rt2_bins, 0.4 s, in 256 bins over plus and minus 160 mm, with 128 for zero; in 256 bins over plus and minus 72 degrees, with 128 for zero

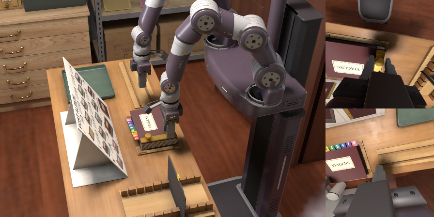R 396 -169 977, 0 0 -100, -6 -100 0, 0. L 371 84 932, 0 1 -100, 9 100 1, 33. Base. Camera 842 1343 2129, -26 -73 -63, -95 32 2

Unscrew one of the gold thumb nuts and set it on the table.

0 128 128 128 128 128 128 254 128 128 128 128 128 127 186 128 128 128
